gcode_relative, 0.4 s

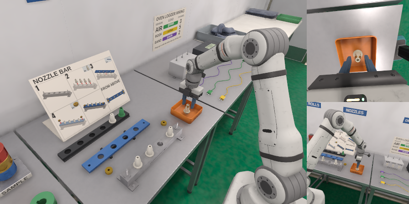R 504 -299 65, 0 0 -100, -100 8 0, 40. Base. Camera 205 504 716, 43 -66 -61, -82 -57 4

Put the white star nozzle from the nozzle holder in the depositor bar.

G91 G1 X29.7 Y35.4 Z34.4
